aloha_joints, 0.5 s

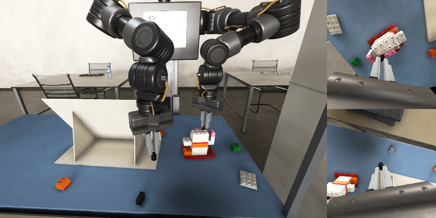R joints 90 -7 -125 48 -63 22 -51, 630 -57 158, 0 0 -100, 37 -93 0, 8. L joints 87 20 -115 110 -67 -12 -45, 435 152 127, 0 0 -100, -69 -72 0, 8. Torso joints 859. Base. Camera 996 -26 436, -92 1 -38, 2 100 -2
[1.510, 0.351, -2.005, 1.926, -1.162, -0.207, -0.790, 0.08, 1.567, -0.124, -2.176, 0.839, -1.094, 0.383, -0.895, 0.07, 0.859, 0.000, 0.000, 0.000]

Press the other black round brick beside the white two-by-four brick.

[1.504, 0.348, -2.007, 1.916, -1.158, -0.210, -0.796, 0.05, 1.567, -0.124, -2.177, 0.837, -1.094, 0.384, -0.895, 0.05, 0.859, 0.000, 0.000, 0.000]
